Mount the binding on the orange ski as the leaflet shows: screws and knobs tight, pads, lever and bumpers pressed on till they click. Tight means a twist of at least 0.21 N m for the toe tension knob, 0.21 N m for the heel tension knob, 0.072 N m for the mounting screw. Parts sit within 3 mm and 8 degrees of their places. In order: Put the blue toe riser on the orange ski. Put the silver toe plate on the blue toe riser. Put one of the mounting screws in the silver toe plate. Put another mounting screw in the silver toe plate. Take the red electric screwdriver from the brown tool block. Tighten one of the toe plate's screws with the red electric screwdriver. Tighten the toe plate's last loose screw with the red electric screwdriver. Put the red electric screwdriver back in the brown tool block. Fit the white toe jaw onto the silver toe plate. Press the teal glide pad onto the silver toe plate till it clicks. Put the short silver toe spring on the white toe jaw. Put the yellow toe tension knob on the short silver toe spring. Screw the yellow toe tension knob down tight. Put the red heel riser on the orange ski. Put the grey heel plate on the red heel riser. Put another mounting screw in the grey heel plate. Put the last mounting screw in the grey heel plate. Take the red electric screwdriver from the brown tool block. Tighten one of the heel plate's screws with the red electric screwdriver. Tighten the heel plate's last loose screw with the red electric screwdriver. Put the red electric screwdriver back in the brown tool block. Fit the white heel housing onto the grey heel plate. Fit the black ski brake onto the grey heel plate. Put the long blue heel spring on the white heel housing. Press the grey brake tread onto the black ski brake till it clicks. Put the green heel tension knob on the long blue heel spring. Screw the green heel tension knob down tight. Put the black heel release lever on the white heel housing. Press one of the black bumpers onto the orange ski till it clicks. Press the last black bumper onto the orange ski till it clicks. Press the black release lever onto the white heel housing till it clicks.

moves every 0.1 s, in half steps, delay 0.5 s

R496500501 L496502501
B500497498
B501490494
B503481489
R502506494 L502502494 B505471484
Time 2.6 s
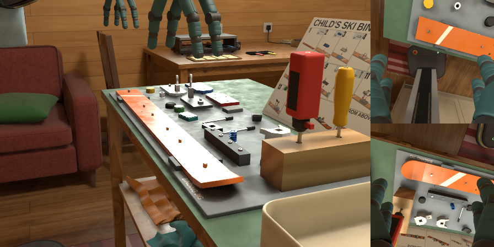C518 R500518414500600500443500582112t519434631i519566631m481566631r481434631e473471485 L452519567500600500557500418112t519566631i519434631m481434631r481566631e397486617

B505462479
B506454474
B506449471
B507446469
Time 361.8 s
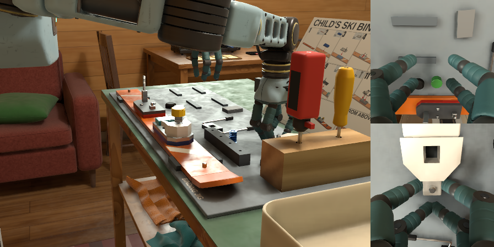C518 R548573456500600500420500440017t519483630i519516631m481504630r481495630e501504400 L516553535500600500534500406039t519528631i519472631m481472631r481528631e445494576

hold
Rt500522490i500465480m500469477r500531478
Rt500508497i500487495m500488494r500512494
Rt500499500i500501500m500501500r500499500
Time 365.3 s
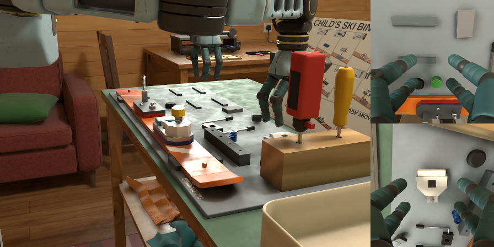C518 R553558447500600500416500446064t519460631i519540631m481539631r481460631e501499396 L516553535500600500534500406039t519528631i519472631m481472631r481528631e445494576

R497526503
hold
hold
Rt500506500i500494500m500494500r500506500
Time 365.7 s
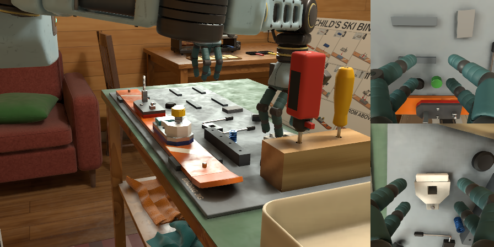C518 R554565448500600500416500445064t519460631i519540631m481539631r481460631e500501396 L516553535500600500534500406039t519528631i519472631m481472631r481528631e445494576

Rt500512500i500488500m500488500r500512500
R498502501t500512500i500488500m500488500r500512500
Rt500512500i500488500m500488500r500512500
Rt500505499i500491498m500492498r500508498
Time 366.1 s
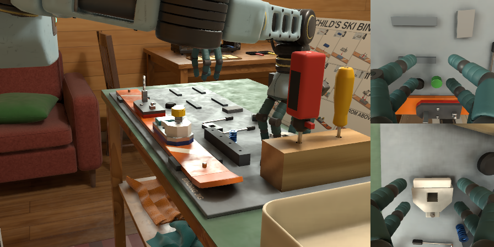C518 R553569448500600500416500445064t519460631i519540631m481539631r481460631e500503397 L516553535500600500534500406039t519528631i519472631m481472631r481528631e445494576

Rt500516495i500473491m500475491r500525491
Rt500528489i500457479m500460480r500539481
Rt500531487i500454476m500458478r500541478
hold
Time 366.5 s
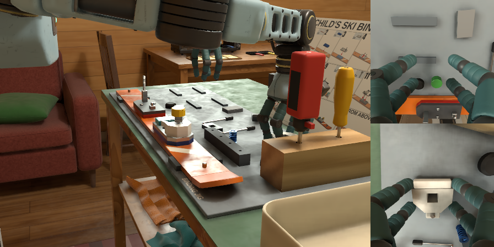C518 R554569448500600500416500445046t519470631i519532631m481530631r481470631e500503397 L516553535500600500534500406039t519528631i519472631m481472631r481528631e445494576

Rr500539479
hold
hold
hold
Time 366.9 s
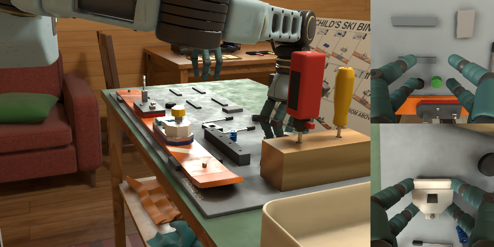C518 R554569448500600500416500445042t519472630i519529631m481525630r481475630e500503397 L516553535500600500534500406039t519528631i519472631m481472631r481528631e445494576

hold
R492484506
R483468514
R457456539500504500500
R427454568500506500500
R399454592500508500500
R381456608499510502500e504488507
R373456616499510502500e507488519
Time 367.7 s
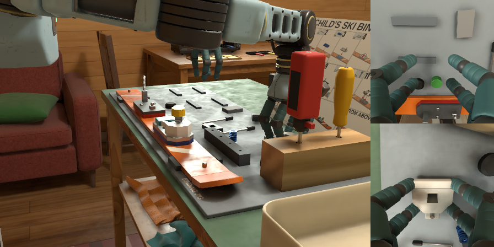C518 R553568448500600500416500445041t519472630i519529631m481525630r481476630e500502396 L516553535500600500534500406039t519528631i519472631m481472631r481528631e445494576

R369456621499510502500e509488532
R367456620501510502500e509488538
R367456622501512502500e508492549
R367456622501512502500e507492561
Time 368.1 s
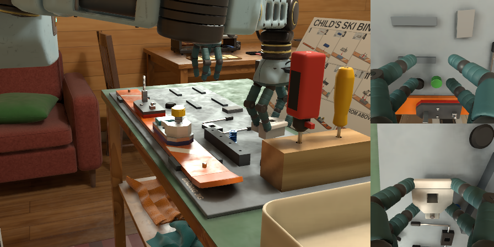C518 R545562456501600500415501447041t519472630i519529631m481525630r481476630e501501397 L516553535500600500534500406039t519528631i519472631m481472631r481528631e445494576

R367456622499512502500e504490570
R369456621499510502500
R369456621499510502500
R369456621501510502500t499529488i501454475m501461479r501538480
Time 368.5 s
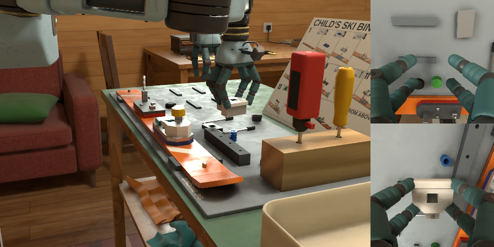C518 R524554476501600500412501453041t520472630i519529631m481525630r481476630e504498409 L516553535500600500534500406039t519528631i519472631m481472631r481528631e445495575

R369456621501510502500
R372456620502510501500
R377462615502510501500
R401484593502508501500i501455476m501461479r501538480
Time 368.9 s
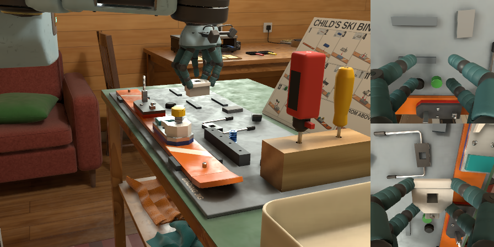C518 R504547494501600500409501458041t520472630i519529631m481525630r481476630e503496427 L516553535500600500534500406039t519528631i519472631m481472631r481528631e445494575

R429506568502506501500
R459516540
R481514521
hold
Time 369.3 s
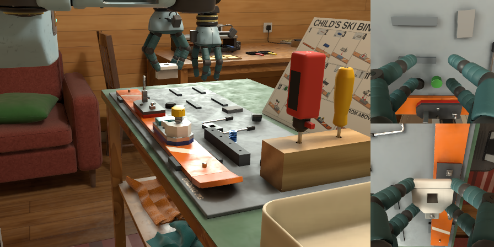C518 R484540513500600499407500463041t520472630i519529631m481525630r481476630e497492448 L516553535500600500534500406039t519528631i519472631m481472631r481528631e445494575

hold
hold
hold
R498504506500498500500
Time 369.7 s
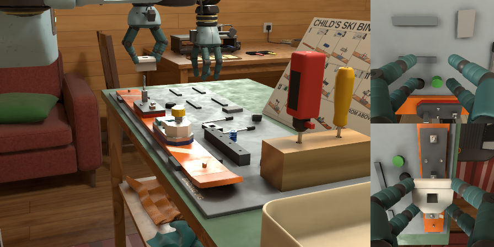C518 R473539522500600500406500466041t520472630i519529631m481525630r481476630e492492456 L516552535500600500534500406039t519528631i519472631m481472631r481528631e446494575

R498506506500496500500i501455475m501461479r501538480
R498510506i501455475m501461479r501538480
R498512506i501455475m501461479r501537480
R498514506i501455475m501461479r501537480
R498516506i501455475m501461479r501537480
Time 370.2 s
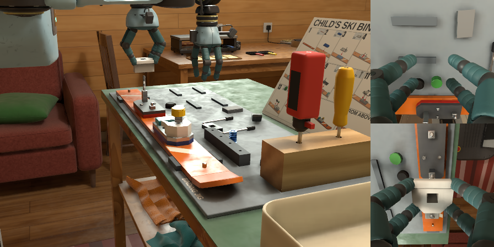C518 R473540523500600500406500467041t520472630i519529631m481525630r481476630e492493456 L516553535500600500534500406039t519528631i519472631m481472631r481528631e446494575

R498530506i501455475m501461479r501537480
R498546506i501455475m501461479r501537480
R499558504i501455475m501461479r501537480
R501560504i501455475m501461479r501537480
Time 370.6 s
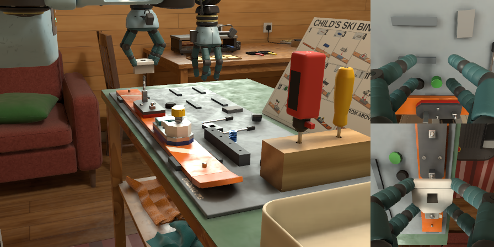C518 R473541523500600500406500465041t520472630i519529631m481525630r481476630e492493456 L516553535500600500534500406039t519528631i519472631m481472631r481528631e446494575

R499552504i501455475m501461479r501537480
R499540504i501455475m502461479r502537481
R499526504i501455475m502461479r502537481
Ri502455475m502461479r502537481
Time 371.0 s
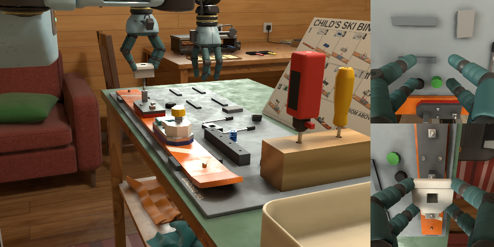C518 R472545524500600500406500465041t520472630i519529631m481525630r481476630e492495456 L516553535500600500534500406039t519528631i519472631m481472631r481528631e446494575

Ri502455475m502461479r502537481
Ri502455475m502461479r502537481
R498502506i502455475m502461479r502537481
Ri502455475m502461479r502537481
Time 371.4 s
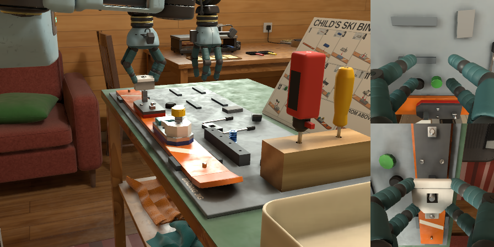C518 R473553524500600500406500465041t520472630i519529631m481525630r481476630e492499456 L516553535500600500534500406039t519528631i519472631m481472631r481528631e446494575

R498504506i502455475m502461479r502537481
R498520506i502455475m502461479r502537481
R499538504i502455475m502461479r502537481
R499544504i502455475m502461479r502537481
R499540504i502455475m502461479r502537481
R499528504i502455475m502461479r502537481
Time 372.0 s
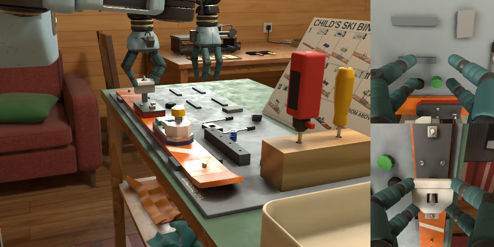C518 R473555523500600500406500465041t520472630i519529631m481525630r481476630e492499456 L516553535500600500534500406039t519528631i519472631m481472631r481528631e446494575

Ri502455475m502461479r502537481
Ri502455475m502461479r502537481
Ri502455475m502461479r502537481
Ri502455475m502461479r502537481
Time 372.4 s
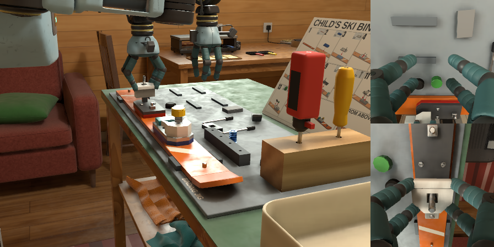C518 R473559524500600500406500465041t520472630i519529631m481525630r481476630e492501456 L516553535500600500534500406039t519528631i519472631m481472631r481528631e445494575

Ri502455475m502461479r502537481
Rt499523493i502464484m502469487r502529488
R498502506t499508498i501487497m501489497r501511497
R498500506t500499500i500501500m500501500r500499500
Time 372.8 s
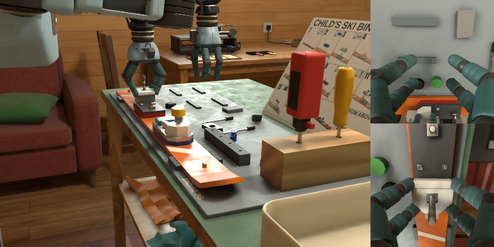C518 R473562524500600500406500465041t520472630i519529631m481524630r481476630e491503456 L516553535500600500534500406039t519528631i519472631m481472631r481528631e445494575

Rt500497500i500503500m500503500r500497500
Rt500495500i500505500m500505500r500496500
Rt499491500i500509500m500512500r500488500
R499498504t499490501i500509500m500513500r500486500
R502476501t499495501i500505500m500509501r500490501
R513456491498498499500t499505501i500495500m500496501r500504501
R544456465498496499500t500505500i500495500m500495500r500505500
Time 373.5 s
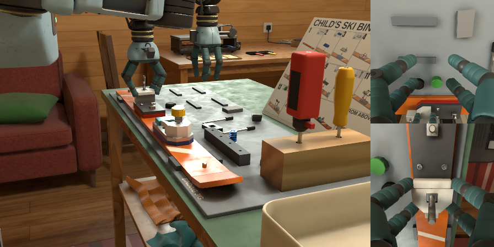C518 R473562524500600500406500465047t520469630i519532631m481527630r481473630e491502456 L516553535500600500534500406039t519528631i519472631m481472631r481528631e446494575

R579472434500494500500t500505500i500495500m500495500r500505500
R607496409500492500500t500505500i500495500m500495500r500505500
R622514395500490500500t500501500i500499500m500499500r500501500
R628526388498490499500t500509499i500486498m500486498r500514498
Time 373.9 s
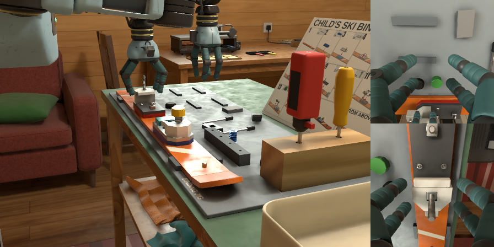C518 R473560523500600500406500465063t519460631i519539631m481539631r481461631e492502456 L516553535500600500534500406039t519528631i519472631m481472631r481528631e445494575

R629532387498488499500t500502500i500497500m500498500r500502500
R629532387498488499500t500510498i500486497m500486497r500514497
R623530391498490499500t500498501i500503501m500504501r500496501
R606526407498492499500
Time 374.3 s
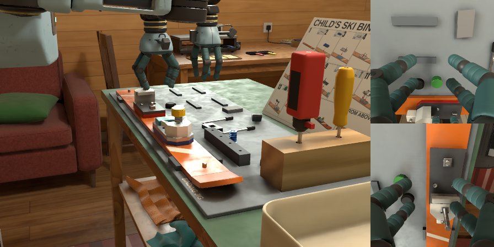C518 R484555513500600501408501462050t519467631i519533631m481532631r481468631e497499446 L516553535500600500534500406039t519528631i519472631m481472631r481528631e446494575

R580520428498494499500
R551514457t500498500
R525508478
hold
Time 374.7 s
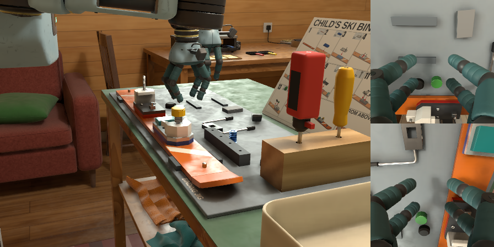C518 R504560495500600501410500456035t519474630i519525630m481524630r481476630e503500427 L516553535500600500534500406039t519528631i519472631m481472631r481528631e445494575

hold
hold
hold
hold
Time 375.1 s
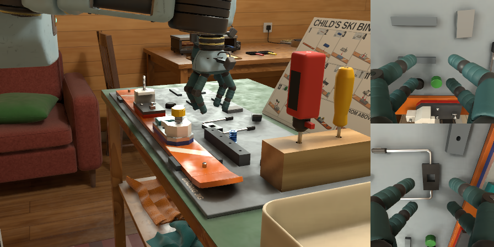C518 R517562484500600501412500453044t519470631i519529631m481529631r481471631e504500414 L516553535500600500534500406039t519528631i519472631m481472631r481528631e445494575

hold
R499502504
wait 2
R499518502
R498536501500502500500
R498552501
R498556501
R499552502
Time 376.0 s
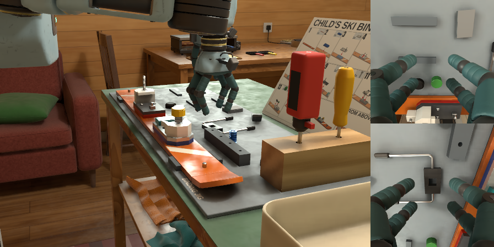C518 R518563483500600500412500453044t519470631i519530631m481530631r481470631e504500414 L516553535500600500534500406039t519528631i519472631m481472631r481528631e445494575

R498542501
R499528504
hold
hold
